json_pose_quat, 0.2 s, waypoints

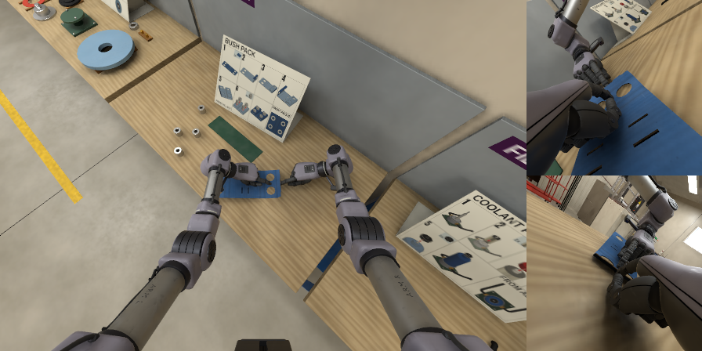R 511 -134 -13, -1 34 -94, -2 94 34, 0, tips 33 78 95, 26 109 122, 5 40 64, -11 37 58, -27 36 54. L 509 36 -9, 1 -26 -97, -3 97 -26, 0, tips 33 -78 95, 27 -114 120, 5 -40 64, -11 -37 58, -27 -36 54. Base. Head 0 69. Camera 216 0 831, 36 0 -93, 0 -100 0
{"right": {"position": [0.511, -0.134, -0.013], "rotation": [0.002, 0.013, -0.985, -0.172], "gripper": 0.000, "thumb": [0.033, 0.078, 0.095], "index": [0.026, 0.109, 0.122], "middle": [0.005, 0.040, 0.064], "ring": [-0.011, 0.037, 0.058], "little": [-0.027, 0.036, 0.054]}, "left": {"position": [0.509, 0.036, -0.009], "rotation": [0.002, -0.013, 0.991, -0.131], "gripper": 0.000, "thumb": [0.033, -0.078, 0.095], "index": [0.027, -0.114, 0.120], "middle": [0.005, -0.040, 0.064], "ring": [-0.011, -0.037, 0.058], "little": [-0.027, -0.036, 0.054]}, "base": [0.000, 0.000, 0.000], "head": [-0.001, 1.200]}

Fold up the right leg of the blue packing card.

{"right": {"position": [0.511, -0.130, -0.006], "rotation": [0.002, 0.013, -0.989, -0.150], "thumb": [0.033, 0.078, 0.094], "index": [0.027, 0.111, 0.121]}, "left": {"position": [0.507, 0.036, -0.016], "rotation": [0.002, -0.014, 0.993, -0.121], "thumb": [0.033, -0.078, 0.094], "index": [0.026, -0.108, 0.122], "ring": [-0.011, -0.037, 0.059], "little": [-0.026, -0.036, 0.054]}, "base": [0.000, 0.000, -0.001], "head": [-0.003, 1.200]}
